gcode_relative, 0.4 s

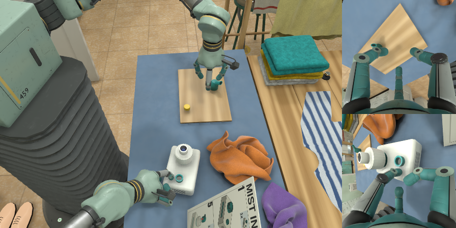R 518 -68 866, 38 65 -66, -33 -58 -75, 9, tips 0 0 147, 16 9 108, -16 9 108. L 560 297 952, 0 -1 -100, 12 -99 1, 55, tips 0 36 146, 31 -18 147, -31 -18 146. Base. Camera 663 -376 1636, -22 57 -79, 95 29 -6

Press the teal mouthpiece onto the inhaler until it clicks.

T1 G91 G1 X0.0 Y0.4 Z0.0 A0.0 B0.0 C0.0 S13.6
T2 G91 G1 X3.9 Y64.1 Z-27.4 A0.3 B0.0 C-1.2 S55.9
